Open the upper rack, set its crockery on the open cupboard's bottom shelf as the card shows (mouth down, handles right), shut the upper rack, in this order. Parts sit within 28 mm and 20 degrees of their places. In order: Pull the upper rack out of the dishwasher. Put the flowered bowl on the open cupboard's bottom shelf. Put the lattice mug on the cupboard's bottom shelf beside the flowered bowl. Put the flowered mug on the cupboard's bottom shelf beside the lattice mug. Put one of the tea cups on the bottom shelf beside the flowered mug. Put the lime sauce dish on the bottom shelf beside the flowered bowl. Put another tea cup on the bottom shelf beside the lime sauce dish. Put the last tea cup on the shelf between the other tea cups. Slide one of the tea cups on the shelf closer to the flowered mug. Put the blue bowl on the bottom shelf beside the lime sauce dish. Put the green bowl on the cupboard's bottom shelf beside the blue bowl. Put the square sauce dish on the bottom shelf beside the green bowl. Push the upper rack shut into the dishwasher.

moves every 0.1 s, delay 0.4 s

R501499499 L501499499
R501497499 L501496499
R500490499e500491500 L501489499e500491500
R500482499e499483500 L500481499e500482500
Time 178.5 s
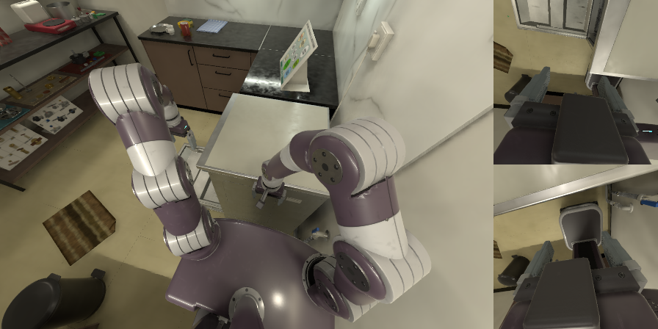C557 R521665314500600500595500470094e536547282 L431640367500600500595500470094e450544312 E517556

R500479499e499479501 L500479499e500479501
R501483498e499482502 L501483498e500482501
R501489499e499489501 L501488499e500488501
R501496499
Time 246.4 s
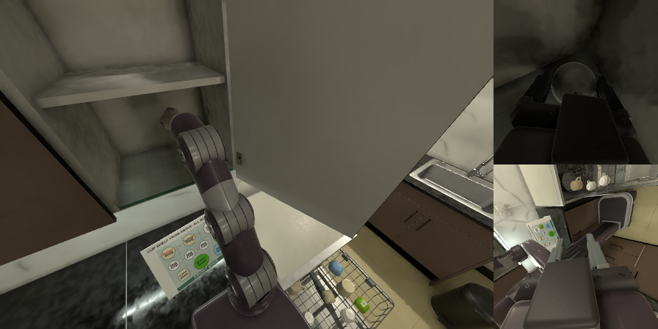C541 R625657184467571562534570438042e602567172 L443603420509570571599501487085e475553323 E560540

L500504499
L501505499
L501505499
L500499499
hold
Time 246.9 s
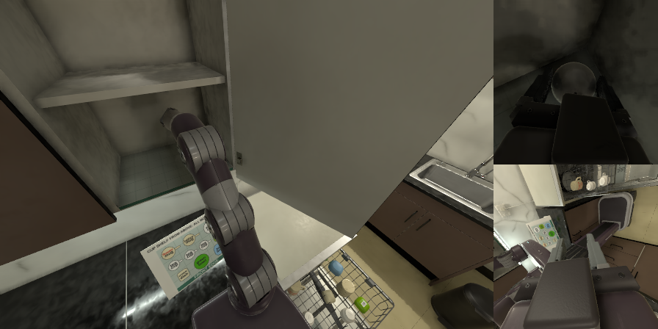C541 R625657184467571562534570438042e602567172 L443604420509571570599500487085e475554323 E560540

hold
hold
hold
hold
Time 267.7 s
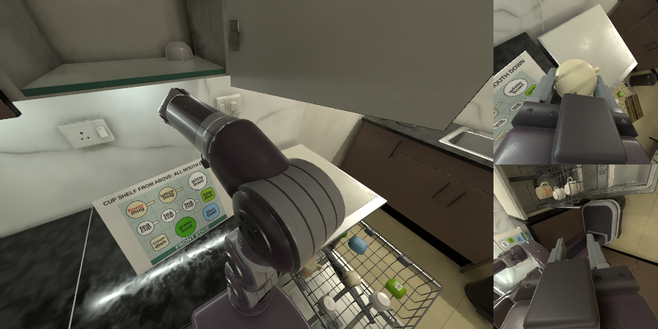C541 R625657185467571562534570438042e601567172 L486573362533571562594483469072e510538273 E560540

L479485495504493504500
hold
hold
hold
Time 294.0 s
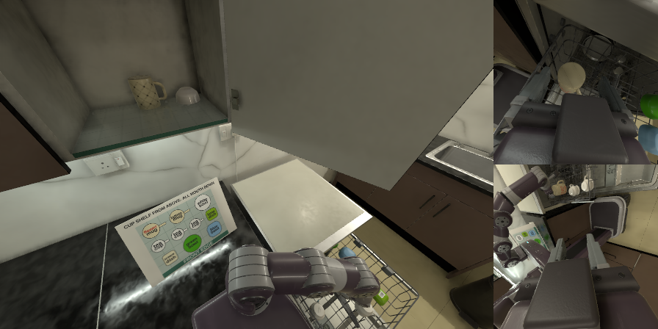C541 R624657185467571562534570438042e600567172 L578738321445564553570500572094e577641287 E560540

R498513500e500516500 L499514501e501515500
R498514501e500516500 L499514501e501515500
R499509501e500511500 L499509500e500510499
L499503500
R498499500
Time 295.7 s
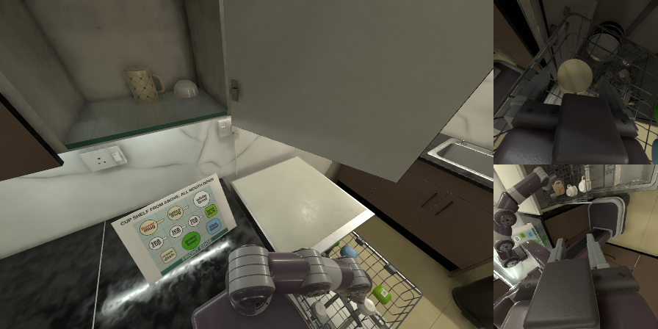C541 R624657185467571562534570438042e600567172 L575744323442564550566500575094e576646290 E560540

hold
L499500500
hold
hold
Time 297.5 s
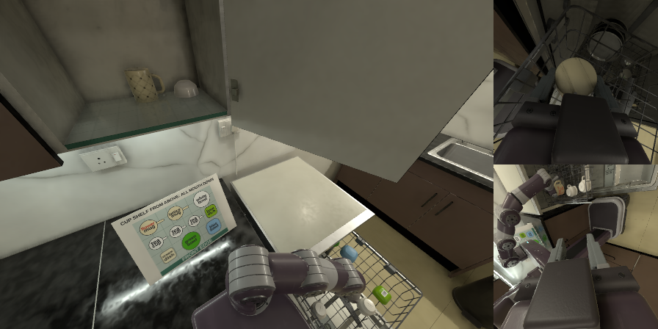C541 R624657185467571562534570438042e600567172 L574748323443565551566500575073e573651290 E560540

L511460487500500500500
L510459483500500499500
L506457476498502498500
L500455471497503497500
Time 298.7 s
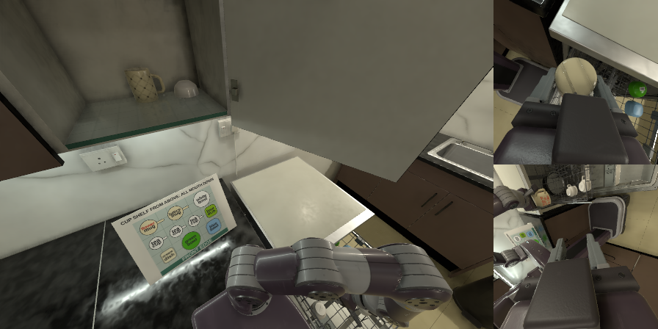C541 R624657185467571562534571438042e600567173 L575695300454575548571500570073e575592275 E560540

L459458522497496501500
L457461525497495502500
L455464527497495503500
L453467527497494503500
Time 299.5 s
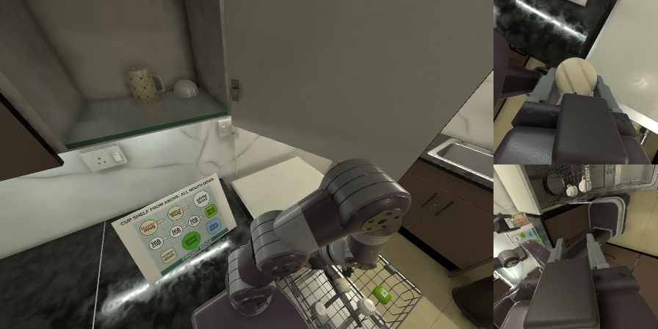C541 R625657185467571562534570438042e601567172 L541657314451581533565509575073e542551288 E560540

L445473518496490505500
L444474515495489505500
L443474511495488505500
L443474507496488504500
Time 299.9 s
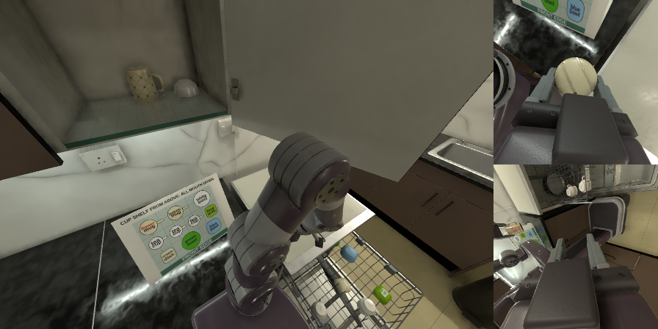C541 R625656185467571562534570438042e601566172 L519644325444580522555516582073e521541293 E560540

L443475502496488502500
L443475499496488502500
L443475496496488501500
L444475493498488500500
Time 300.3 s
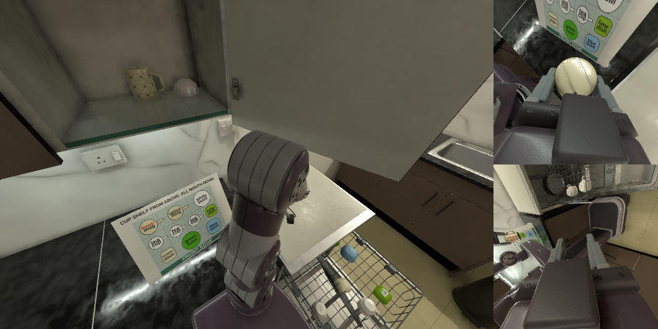C541 R625656185467571562534570438042e601566172 L494633331437578505539526588073e507539289 E560540

L444475491500490500500
L444474489502491500500
L445473487505492501500e506496493
L446472487507494502500
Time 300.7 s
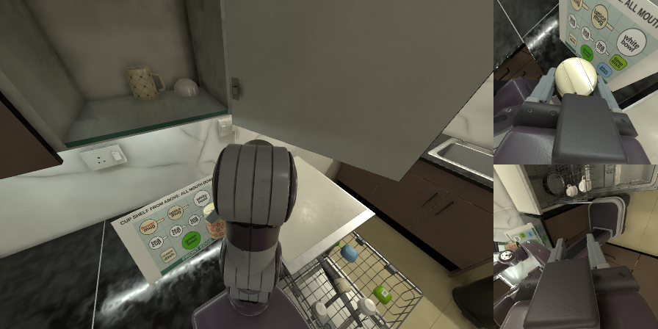C541 R625656185467571562534570438042e601566172 L469623330439578488522531592073e502538282 E560540

L446469488509496505500
L447465488511498508500
L450460488512501511500
L455458490513502513500
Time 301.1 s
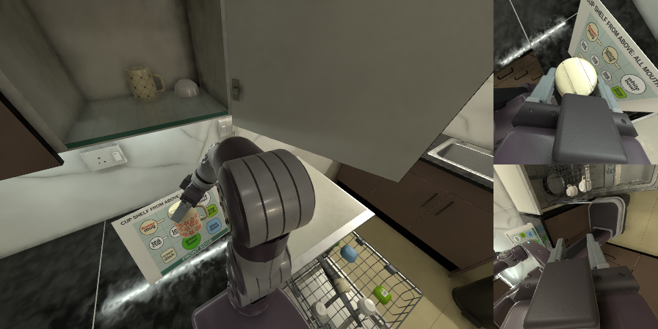C541 R625657185467571562534570438042e601567172 L445614325442580485510526596073e504538278 E560540

L465461492511502513500
L474467494508502511500
L486480497504501507500
hold
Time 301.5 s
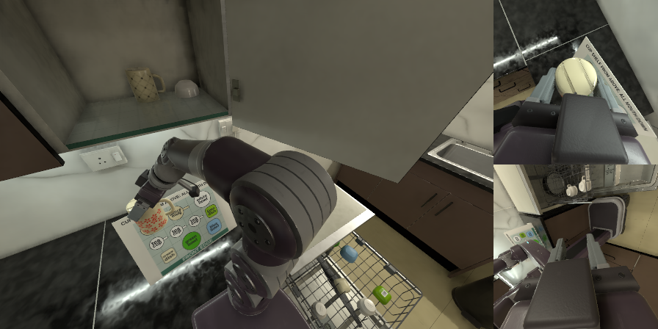C541 R625657185467571562534570438042e602567172 L422599320433574498507509599073e509538276 E560540

L498498501
hold
hold
R500497500 L500496501
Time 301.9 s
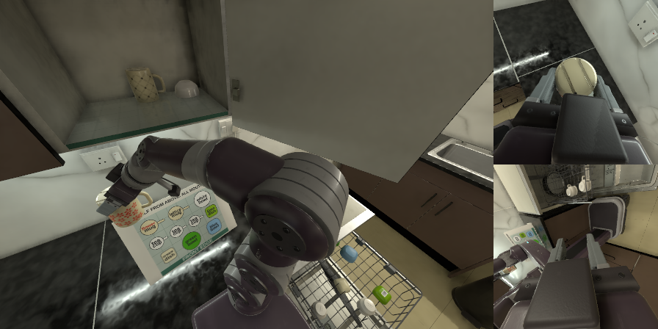C541 R625657185467571562534570438042e601567172 L413588317424565507509500600073e513538276 E560540

R500493500e500493500 L500492501e501493499
R500488501e501487500 L500487501e501486500
R500483501e501483500 L500483500e501482500
R500479500e500480500 L500479500e501481499
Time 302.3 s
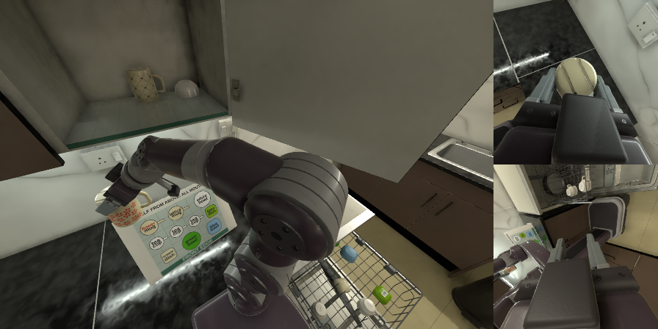C541 R625657185467571562534570438042e601567172 L413588317424565507509500600073e513538276 E560540

R500476500e498478501 L500475501e501480499
R499475501e498478501 L500475501e501480499
R499478501e499479500 L499478501e501480500
R500480500e500480500 L499479501e501480500
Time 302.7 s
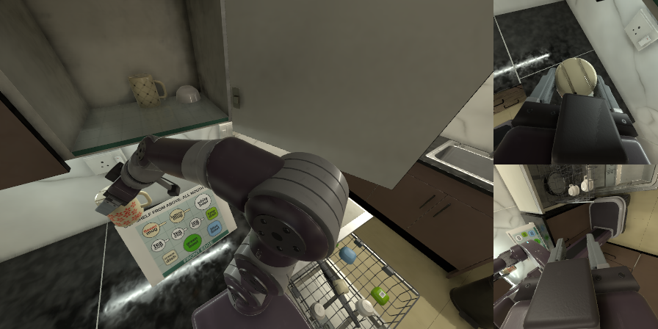C541 R625657185467571562535570438042e601568172 L413587317424564507509500600073e513539276 E560540

R500480500e500481500 L500480500e501480500
R500479500e500480500 L500479500e501480499
R500478501e500479500 L500478501e501480500
R500480501e500480500 L500480501e501480500
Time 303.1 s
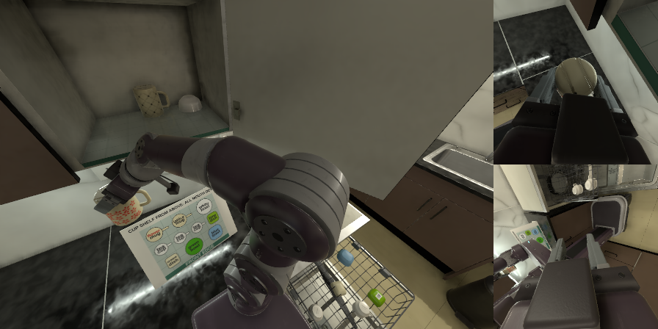C541 R625656185467571562534570438042e601567173 L413586317424565507509500600073e513539276 E560540

R500480501e500480500 L500479501e501480500
R500480500e500480500 L500480500e501480500
R500479500e500480500 L500479500e501480500
R500480501e500480500 L499480501e500480500
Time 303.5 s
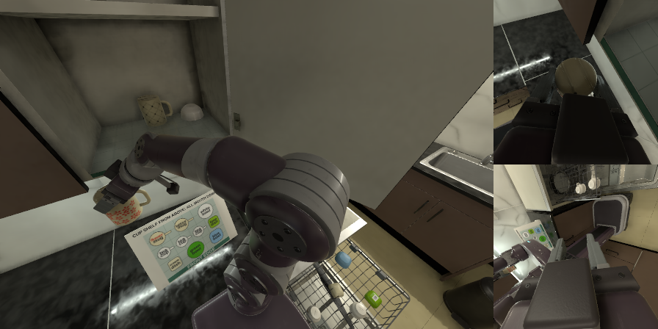C541 R625655185467571562534570438042e601567173 L413586317424564507509500600073e513539276 E560540

R500480501e500480500 L499480501e500480500
R499479501e500480500 L500479501e501480499
R499480500e500480500 L500479501e501480499
R500480500e500481500 L500480501e501480500
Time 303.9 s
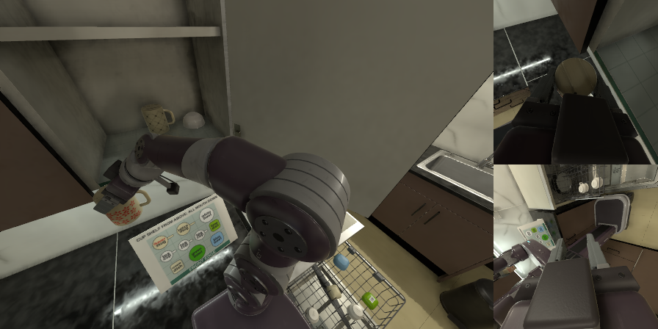C541 R625655185467571562534570438042e601567173 L413586317424564507509500600073e513539276 E560540

R500480501e500481500 L500480500e501480500
R500480501e500480500 L500479500e501480499
R500480501e501480500 L500479501e501480500
R500480500e501480500 L500480501e500480500
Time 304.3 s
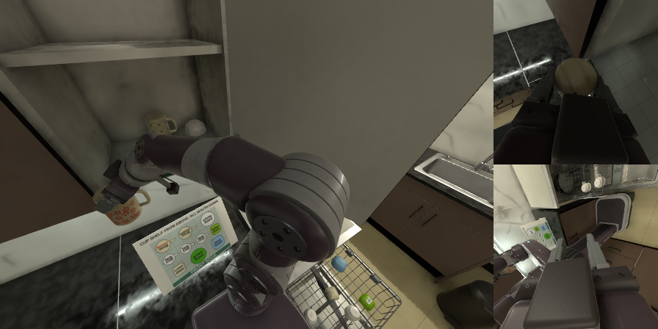C541 R625656185467571562534570438042e601567173 L413586317424564507509500600073e513539276 E560540

R500481500e501481499 L500481501e500480500
R499484501e501483499 L500484501e500480500
R499489501e502487499 L500488501e500484500
R500493500e501492499 L500493501e500491500
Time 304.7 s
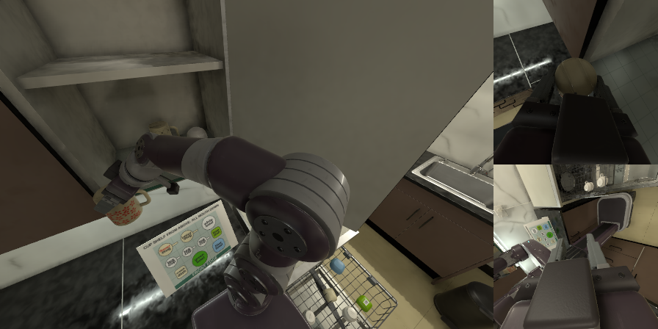C541 R625656185467571562534570438042e601567173 L413586317424564507509500600073e513539276 E560540

hold
hold
L500498509501501501500
L499496520
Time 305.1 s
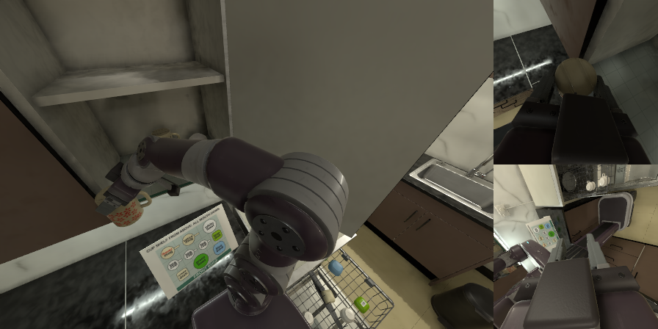C541 R625658185467571562535570438042e602567172 L413588317424564507509500600073e513539276 E560540

L493497529500501500500
L487498535500502500500
L482499538
L479499539
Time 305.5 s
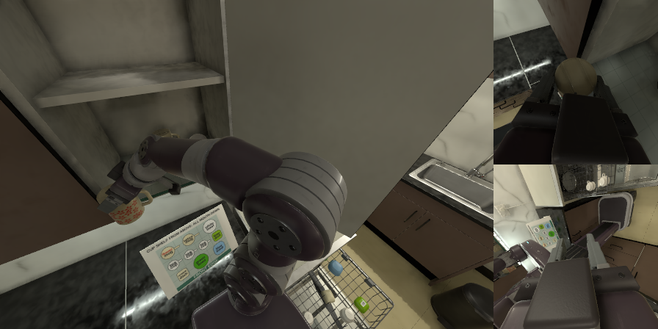C541 R625657185467571562534570438042e601567172 L413587320423564508510500600073e512538276 E560540

L479499539
L479499538
L480499537
L480498538
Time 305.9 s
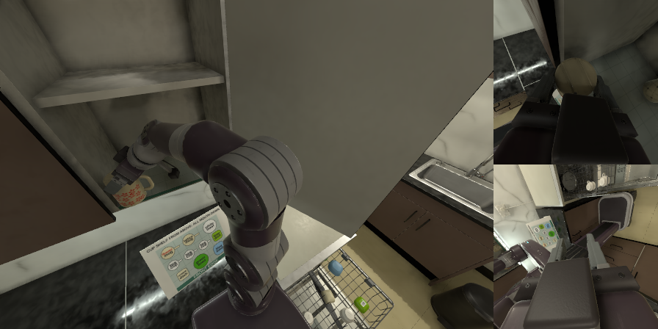C541 R625657185467571562534570438042e602567172 L407587335424564508511500599073e502537283 E560540

L479498538
L479498537
L480498537
L481498536
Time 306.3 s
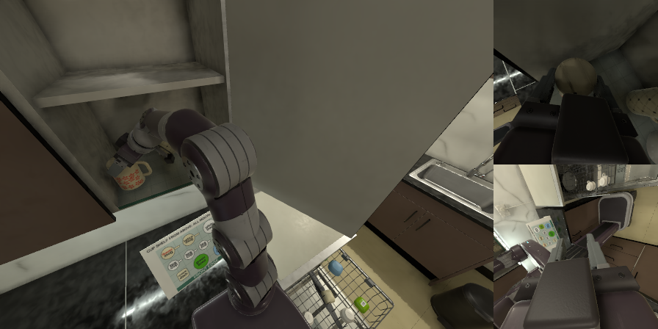C541 R625657184467571562534570438042e602567172 L398587352424565508511500599073e490539296 E560540

L482499532
L485499526
L488499522
L490499519
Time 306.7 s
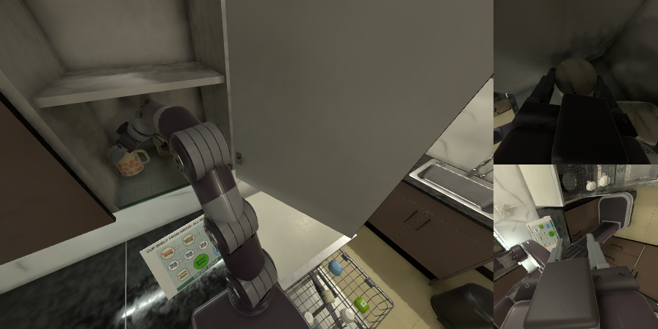C541 R625657184467571562534570438042e602567172 L389587368424565508511500599073e479546310 E560540

L491500516
L492501513
L495503508
L498503504
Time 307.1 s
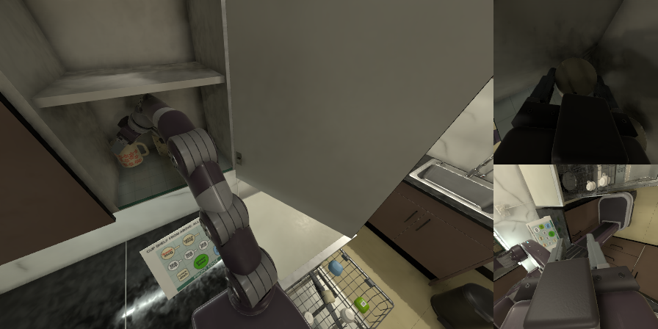C541 R625657184467571562534570438042e602567172 L383587380424565509511500599073e471555321 E560540

hold
hold
hold
hold
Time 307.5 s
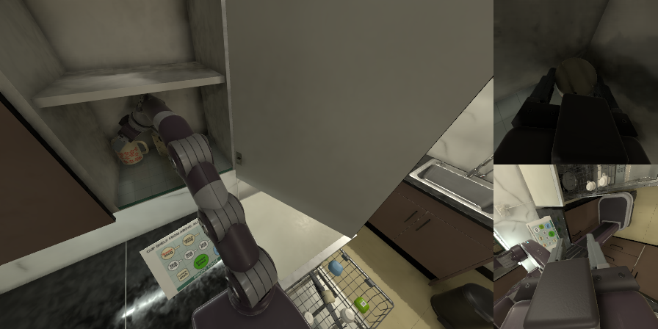C541 R625657184467571562535570438042e602567171 L379589385424564509511500599073e467561327 E560540

hold
L502499499
L502498498
hold
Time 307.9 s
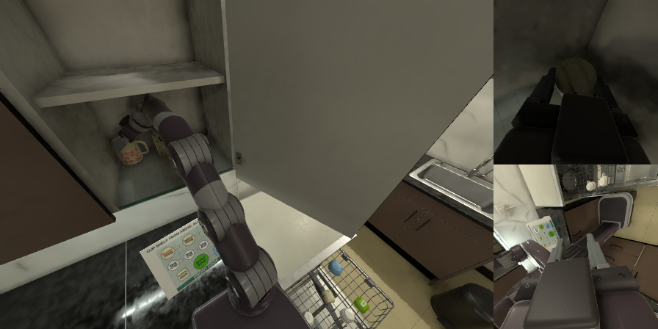C541 R625657184467571562535570438042e602567172 L379589386424564509511499599073e466562328 E560540

hold
hold
L501499499
L501501499
L501503499499499500500
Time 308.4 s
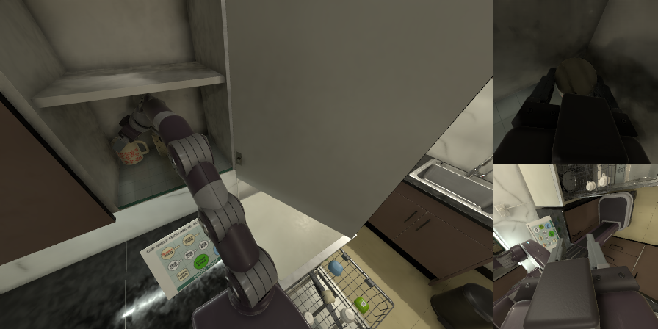C541 R625657184467571562535570438042e602567172 L380589385424564509511500599073e467561327 E560540

L501504499
L501504500
L501503500
L501504499
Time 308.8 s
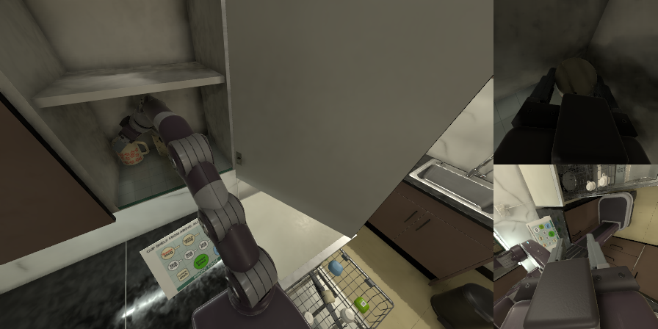C541 R625657184467571562535570438042e602567172 L380590385424564509511500599073e467561327 E560540

L501498499
hold
hold
hold
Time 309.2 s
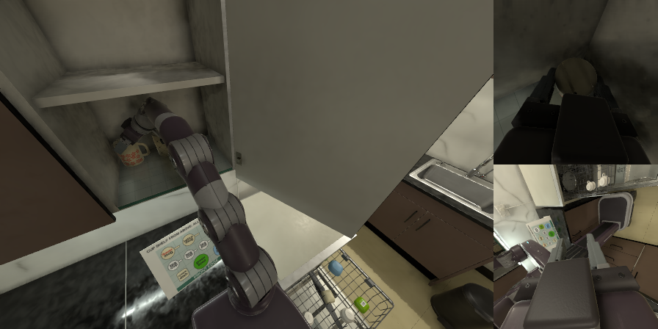C541 R625657184467571562535570438042e602567172 L379592385423564508510500599073e467561328 E560540

hold
hold
L501499499500500500516
hold
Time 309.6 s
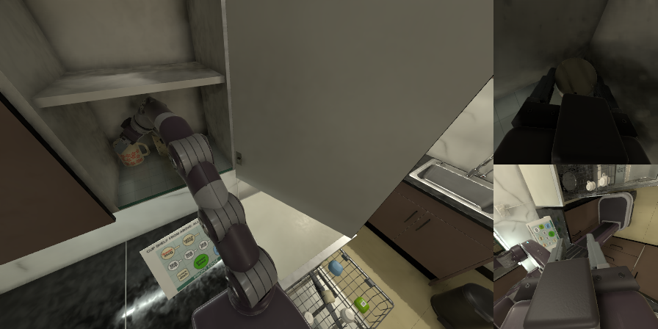C541 R625657184467571562535570438042e602567172 L380592385424564508510500599073e467561328 E560540

hold
hold
hold
hold
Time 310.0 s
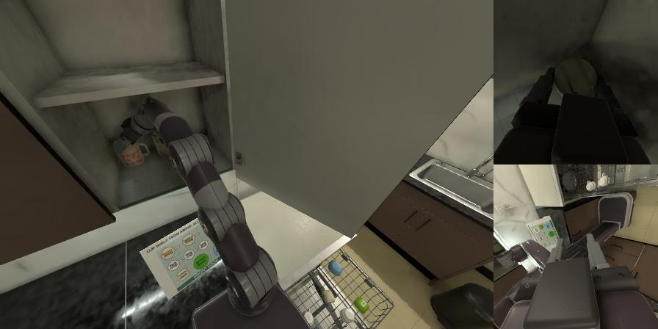C541 R625657184467571562535570438042e602567172 L380591385424564508510500599089e467562328 E560540

L502498499
L506494499501501500500
L510490498
L514488497
L517486496
L519487493
L519489486
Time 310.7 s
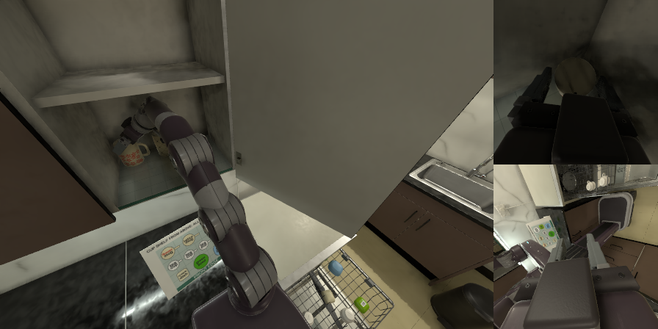C541 R625657184467571562535570438042e602567172 L381590385424564509511500599089e468560327 E560540

L520493475
L522497466
L523498460
L524499457
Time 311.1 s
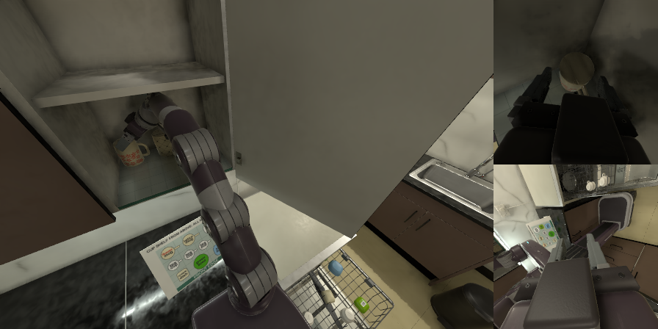C541 R625657184467571562535570438042e602567172 L388585383424564509511499599089e473555323 E560540

L524500456
L523500457
L523500458
L523500458
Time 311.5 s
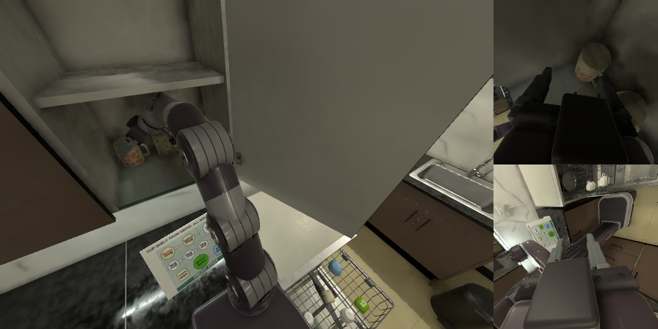C541 R625657184467571562535570438042e602567172 L397583370423564510512499599089e482545310 E560540

L523500457
L523500457
L522500458499498499500
L521500461499495499500
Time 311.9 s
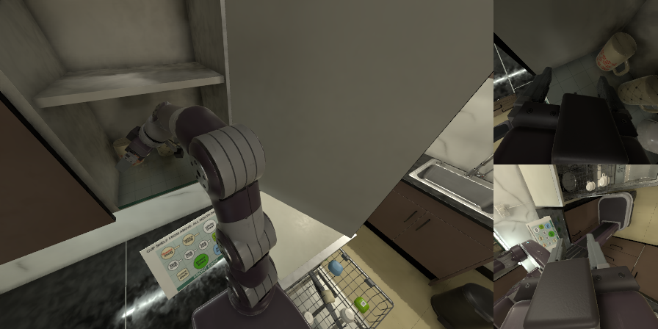C541 R625657185467571562535570438042e601567172 L407583351423563510512499599089e494538293 E560540

L518500464499489499500
L514500470499485499500
L509500479499483499500
L505499488499485500500
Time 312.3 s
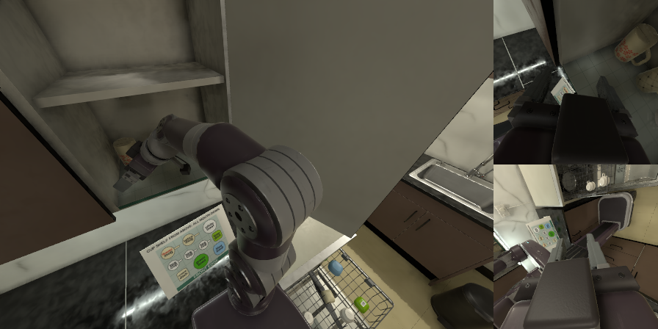C541 R625657185467571562535570438042e601567172 L418584332423563509511499599089e508538277 E560540

L501500496
hold
hold
L499499500500499500500
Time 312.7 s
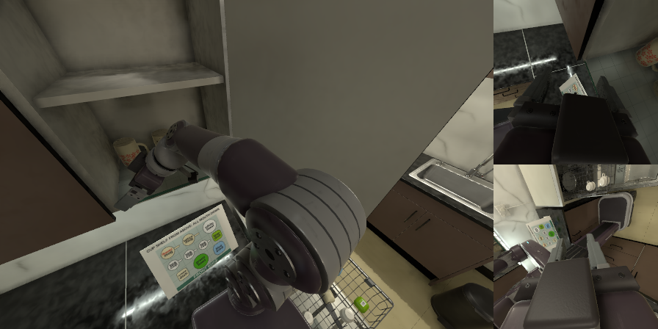C541 R625657185467571562534570438042e601567173 L424584319423564494492499600089e513539271 E560540

hold
hold
hold
hold
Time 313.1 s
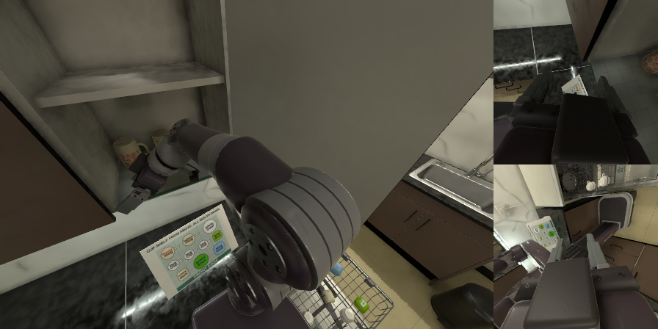C541 R625657185467571562534570438042e601567172 L425584317424564489486500599089e512539271 E560540

L499501502
L498502503500500499500
hold
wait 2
L499501501
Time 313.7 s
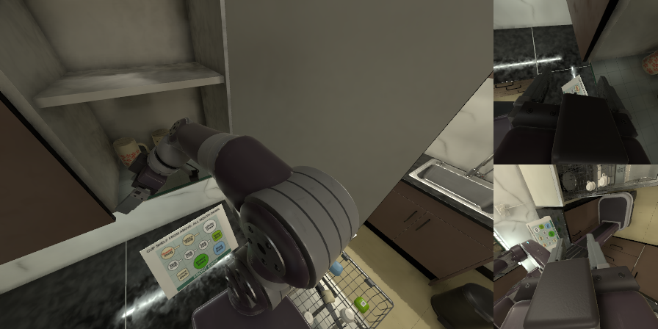C541 R625657185467571562534570438042e601567172 L425584317424564488485500599089e512539271 E560540

R500503501e500503500 L499503501e500504500
R499507501e500508500 L500508501e500508499
R499512501e499513500 L500512501e501513499
R500515501e500517500 L499516501e500517500
R500519501e500520500 L499520501e500520500
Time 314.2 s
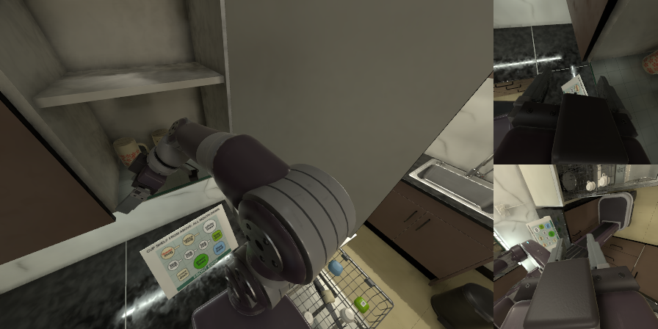C541 R625657185467571562534570438042e601567172 L425584317424564488485500599089e511539272 E560540

R499523500e501522499 L499523501e500520500
R499525500e502523499 L499526501e500520500
R500523501e501522499 L500524501e500520500
R500520501e500521500 L500521501e500520499
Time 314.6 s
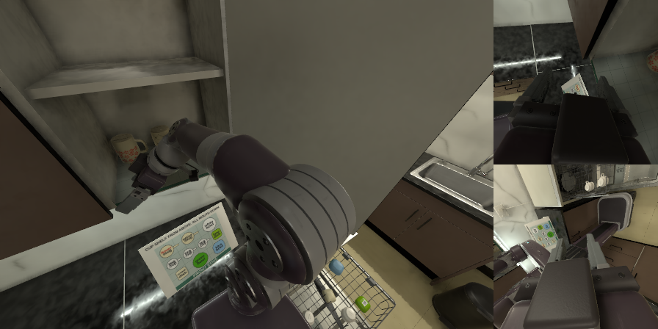C541 R625657185467571562534570438042e601567172 L425584317424564488485500599089e511539272 E560540

R500519501e500520500 L499520501e500520499
R499518501e500519500 L499519501e500520500
R499519501e500519500 L500519501e500520499
R500520500e500520500 L500520501e500520499
